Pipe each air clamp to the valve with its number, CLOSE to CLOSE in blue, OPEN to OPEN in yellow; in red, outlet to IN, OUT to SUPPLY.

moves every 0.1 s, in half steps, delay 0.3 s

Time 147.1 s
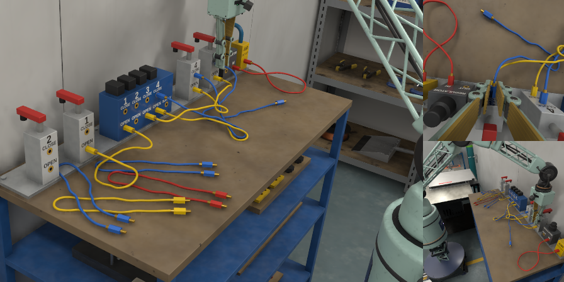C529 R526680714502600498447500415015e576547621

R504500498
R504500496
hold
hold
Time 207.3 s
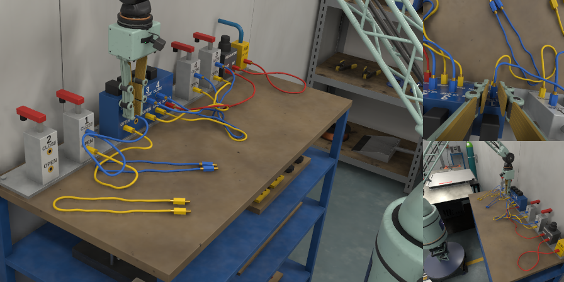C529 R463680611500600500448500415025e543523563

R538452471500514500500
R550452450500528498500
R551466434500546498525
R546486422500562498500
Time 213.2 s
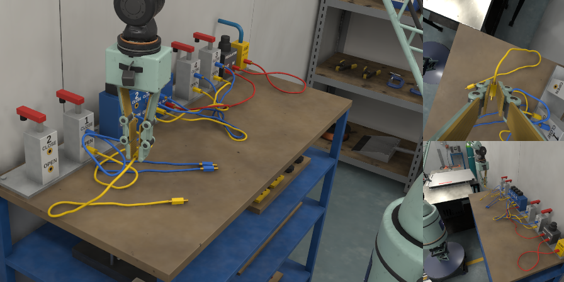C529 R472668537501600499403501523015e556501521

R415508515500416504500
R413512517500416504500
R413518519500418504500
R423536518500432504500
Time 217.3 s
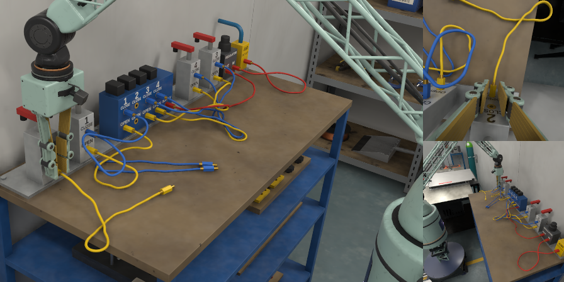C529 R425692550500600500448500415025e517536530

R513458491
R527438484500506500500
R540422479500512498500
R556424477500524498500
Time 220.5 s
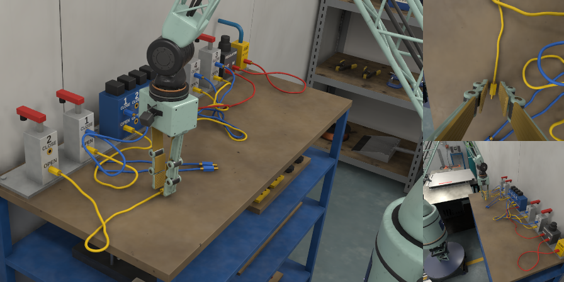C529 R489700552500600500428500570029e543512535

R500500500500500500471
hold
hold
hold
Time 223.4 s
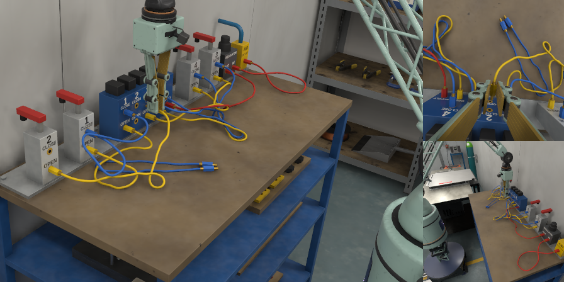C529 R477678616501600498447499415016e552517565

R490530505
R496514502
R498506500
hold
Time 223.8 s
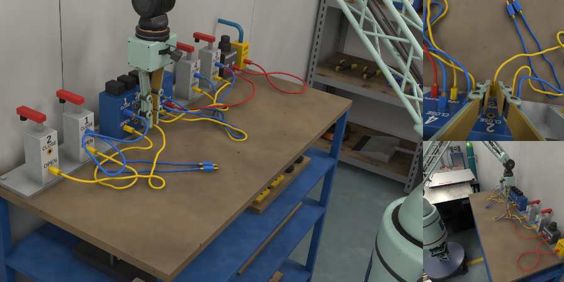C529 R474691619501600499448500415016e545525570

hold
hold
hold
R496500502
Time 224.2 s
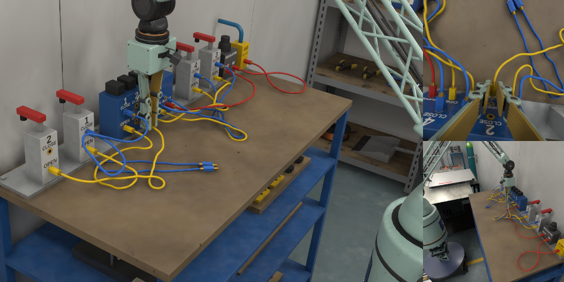C529 R473692619500600500448500415016e544526570

R492500505
R489500507
R485500509
R483500511
R481500512
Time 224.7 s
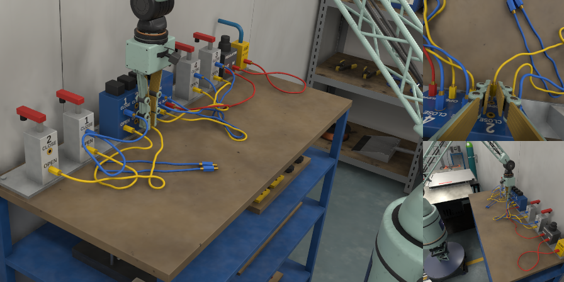C529 R472692620500600500448500415016e543527571

R475500516
R475502516
R477502514
hold
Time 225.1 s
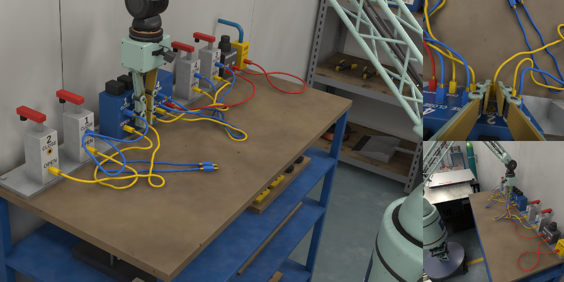C529 R469692621501600499448500415016e541529572

R487500509
hold
R489500509
R496500502
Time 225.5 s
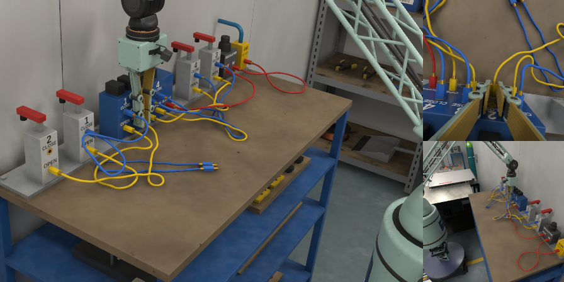C529 R468692622502600499448500415016e540531573

R504500498
hold
R504498498
hold
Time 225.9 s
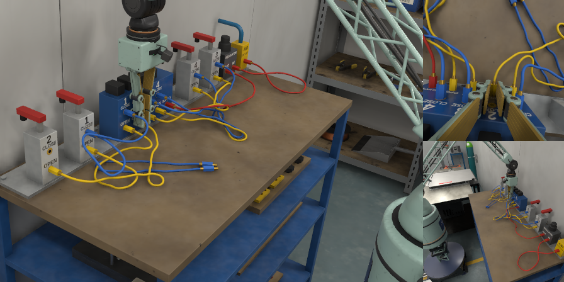C529 R468692622501600499448500415015e540530572

hold
R502498498500500500510
R502498498500500500509
hold
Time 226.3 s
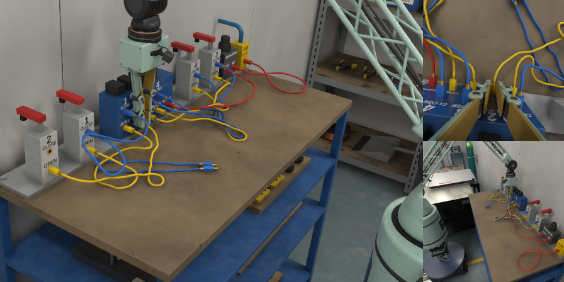C529 R468692622500600500448500415015e541529572

hold
R502500500
hold
R502496500
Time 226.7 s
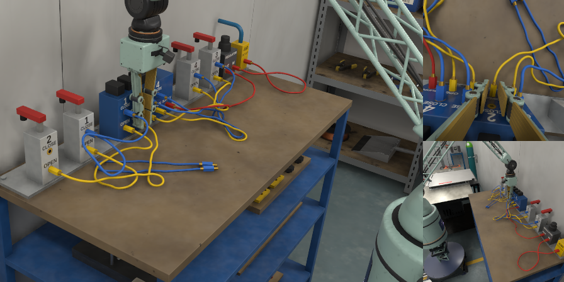C529 R469692622500600500448500415025e541529572

R502488500
R508472495500502500500
R515454489500506500500
R527434482500512500500
R538420475500520498500
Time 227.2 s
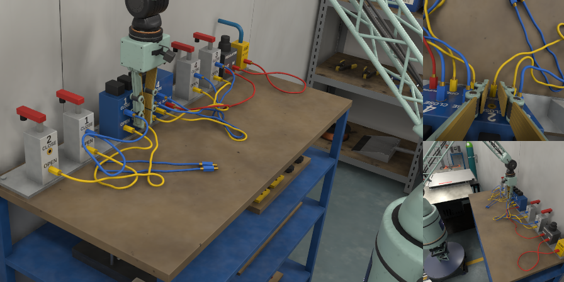C529 R469691622500600500448500415025e542528571

R550422468500534498500
R553442462498552498500
R553470462498566498525
R547494464498576498500
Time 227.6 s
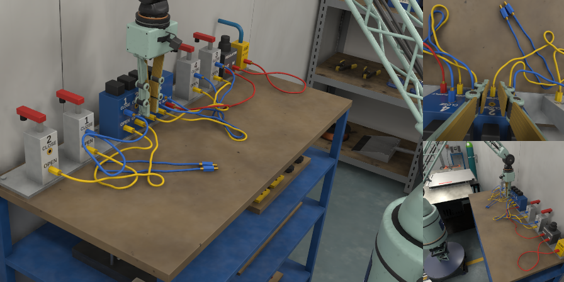C529 R474678618499600500441500420025e550519566

R543508464496580498500
R543514464496582496500
R543514466498584496500
R543514464498584498500
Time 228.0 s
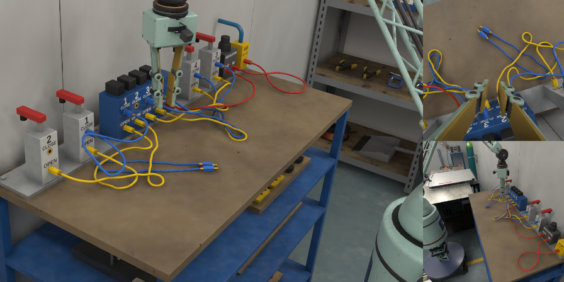C529 R485670611498600501412499453028e560509559

R541516467498584498500
R543514466498584498500
R541516465498584498500
R543518464498584498500
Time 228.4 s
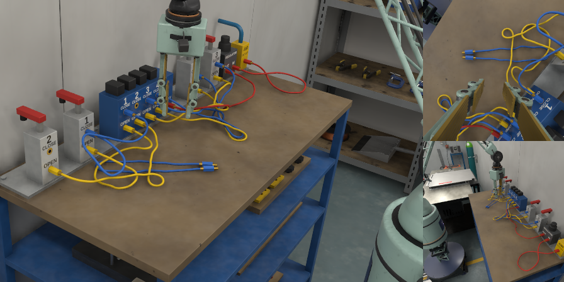C529 R494673604499600501401499513050e563505556

R541528467500584498500
R539536467500582498500
R538544469498578500500
R536548471498574500500
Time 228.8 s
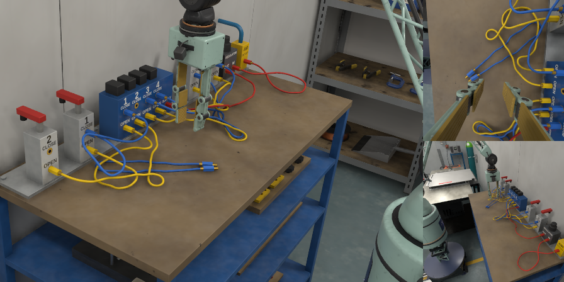C529 R503677596499600500427499568050e567502553

R530544477498562498500
R521532482500542498500
R511518491500522500500
R504508496500508500500
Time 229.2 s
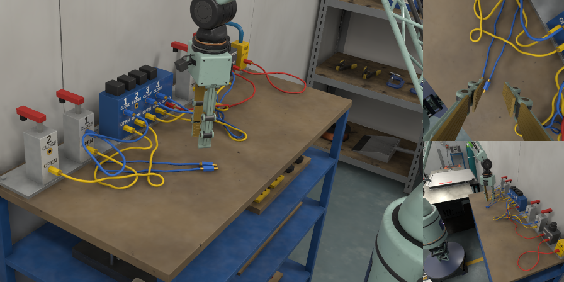C529 R511686590499600500477500597050e566503553

R500502500
hold
hold
hold
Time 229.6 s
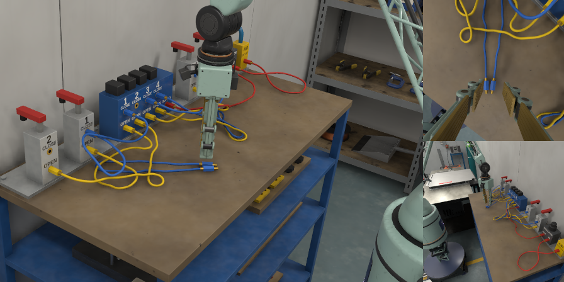C529 R514691588499600500498499600050e564504554

R500508502500500500480
R500516506
R499526510
R499528512
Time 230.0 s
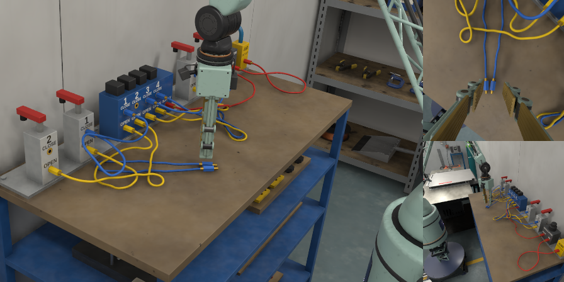C529 R514691588500600500497500600050e564504554

R501526508
R502522504
R502516498
R500512496
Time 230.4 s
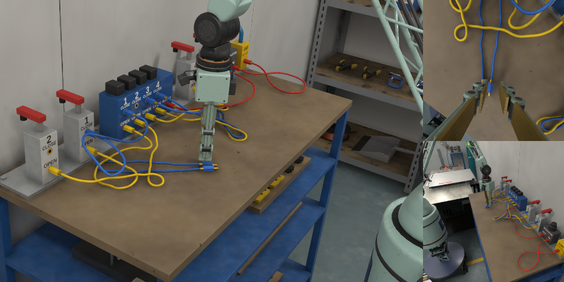C529 R514696590500600500497500600030e561507557

R499510492
R499512488
R499516488
R501514492
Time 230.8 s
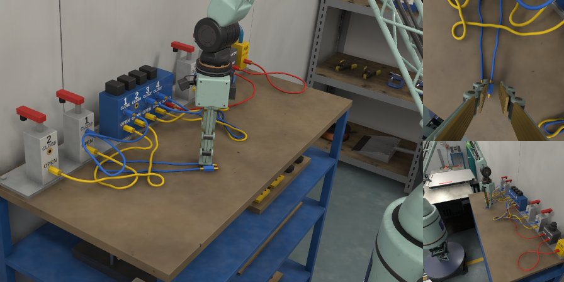C529 R514698589500600500497500600029e559509559

R502512496
R500510500
hold
R500506502
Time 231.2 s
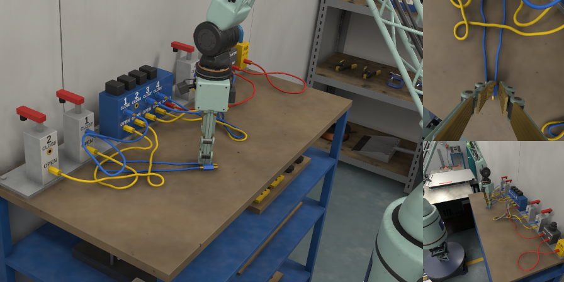C529 R514700588500600500497500600027e558510558

hold
hold
hold
R500504500500500500468
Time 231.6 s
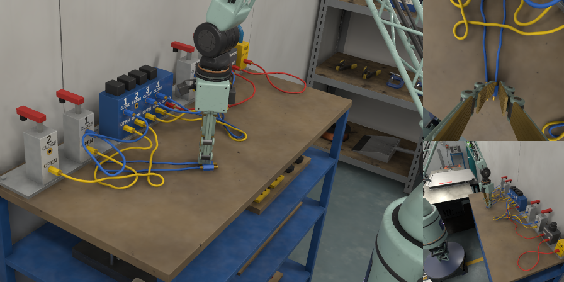C529 R514701588500600500498500600027e557510559

R498504500
hold
hold
hold
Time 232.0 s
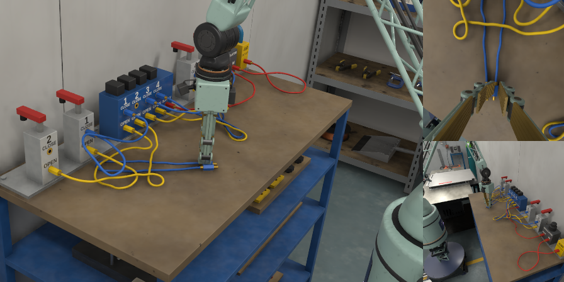C529 R514701588500600500498500600027e557510559

hold
hold
hold
hold
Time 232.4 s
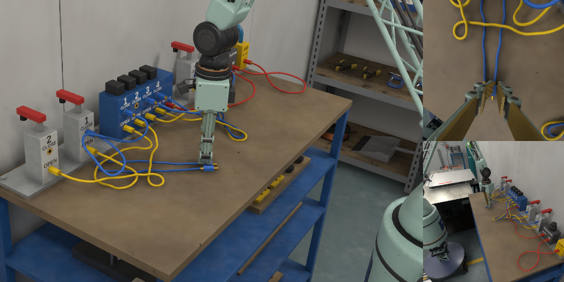C529 R514700588500600500497500600016e558510558

R500508500
R500502500
R502500500
R502500500500500500525
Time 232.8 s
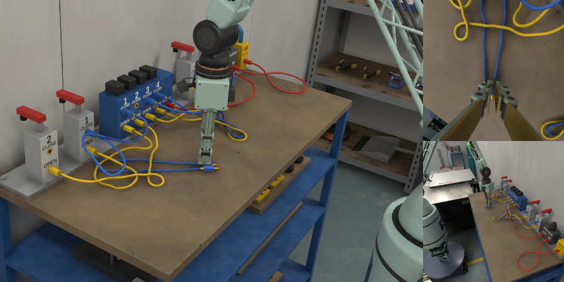C529 R514699588500600500498500600007e558509558

hold
hold
hold
R500504498
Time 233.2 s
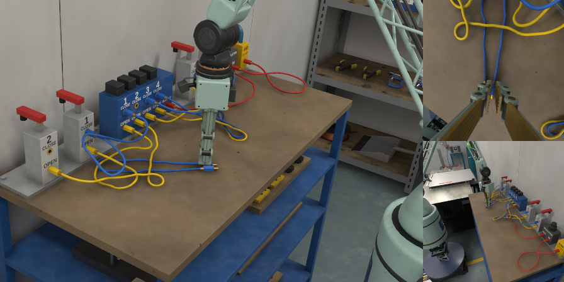C529 R514699588500600500498500600014e559509558

R500504496
R502504496
R502508498
R502512500500500500494
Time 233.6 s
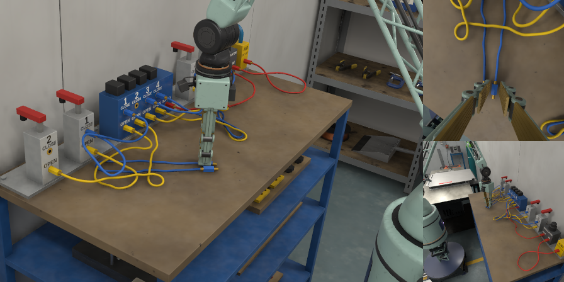C529 R514699588500600500498500600031e559509558

R502516502
R502516502
hold
hold
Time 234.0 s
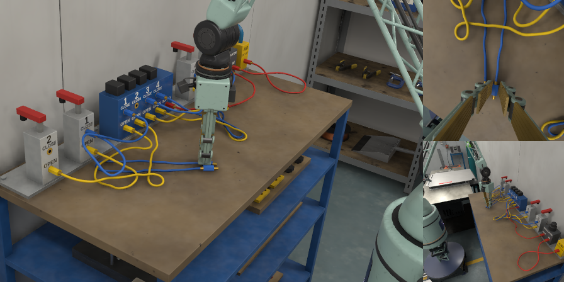C529 R514700588500600500498500600028e558509558

hold
hold
hold
hold
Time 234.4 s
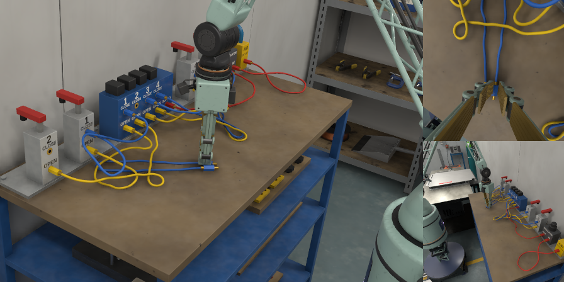C529 R514700588500600500497500600025e558510559

hold
hold
R498498504500498500500
R497498508
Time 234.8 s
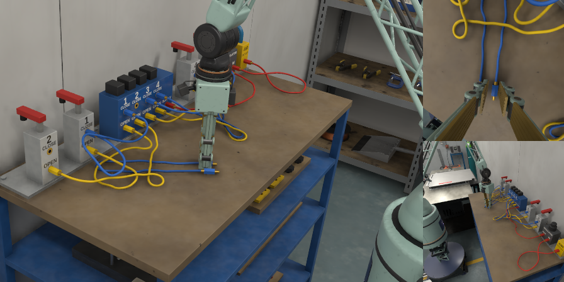C529 R514701588500600500497500600027e557510559

R496500506500498500497
R498502502
R500502500
R500502500500500500476
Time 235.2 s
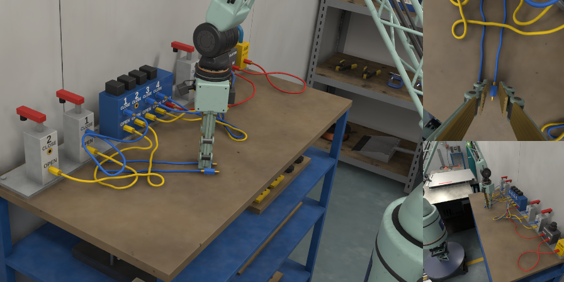C529 R514701589500600500496500600027e557511559

R500500500
hold
hold
hold
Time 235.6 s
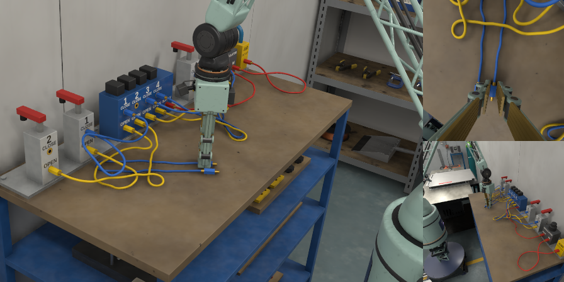C529 R514702589500600500496500600016e557511560

hold
R500494500500498500500
R498486500500494500500
R494468504500480500500
R489454509500464500500
R481438516500444500500
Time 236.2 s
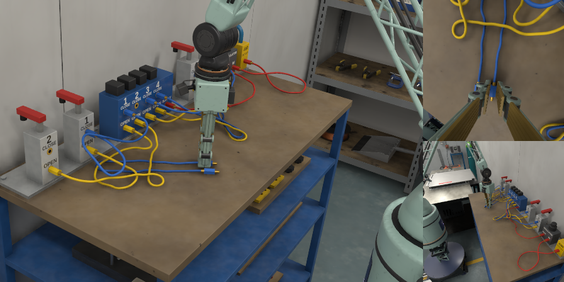C529 R514701589500600500495500600015e557511559

R474428520500428500500
R470426524500418498500
R468430527500416498500
R466436527500418500500
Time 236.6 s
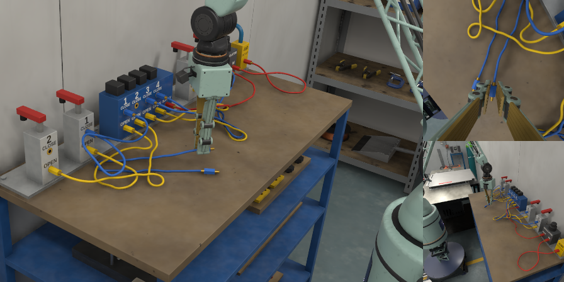C529 R511690591499600500464499593015e562506556

R466442527498418500500
R466448527500418500500
R460462531500418500500
R457476534500418500500
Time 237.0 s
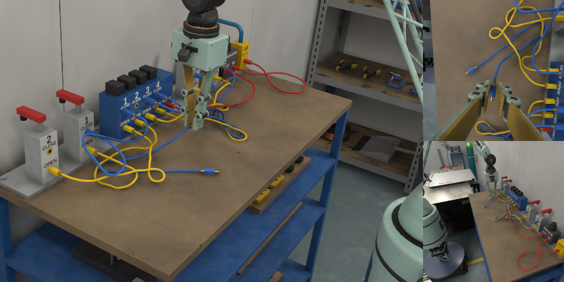C529 R504675596500600500417500556015e568502553

R453490538500418500500
R453500540500418500500
R451506540500418502500
R447512542500416502500
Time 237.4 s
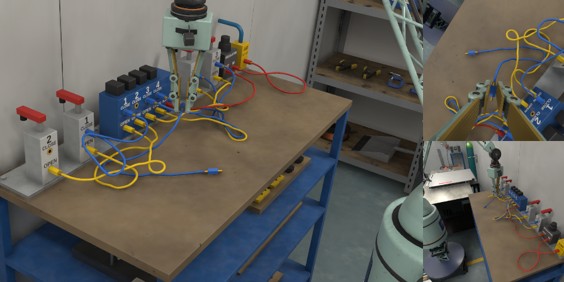C529 R496668603501600499400501499015e567502553

R445518543502416502500
R447530540502428504500
R451540536502444504500
R460542527502462504500
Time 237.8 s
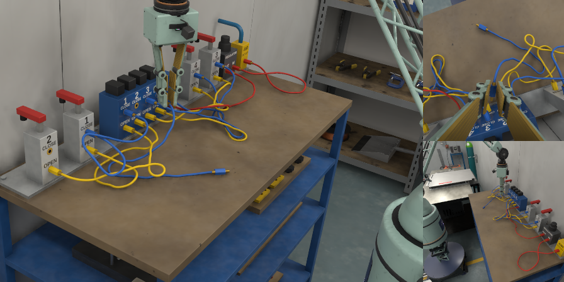C529 R485669611501600499419500441015e560509559

R471540518502478504500
R483528509
R492516505
R498506500502500502500
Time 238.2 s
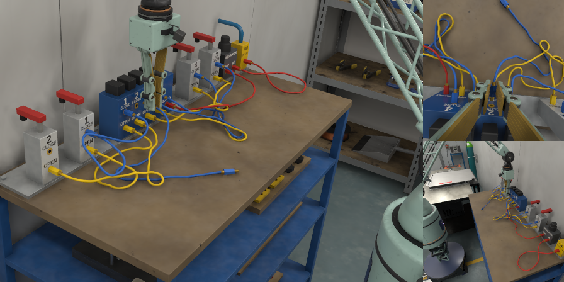C529 R475677618501600499446500416015e551518566

hold
hold
hold
hold
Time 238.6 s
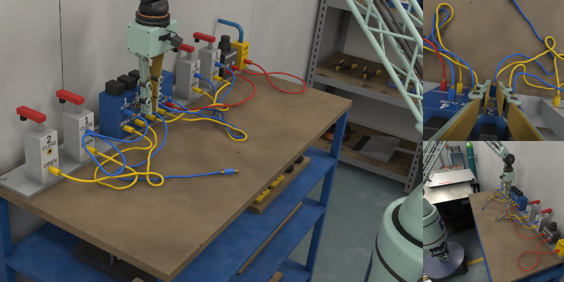C529 R473680619500600500448500415015e548520567

hold
R496500504
R491500507
R489500507
R487500507
R485498509
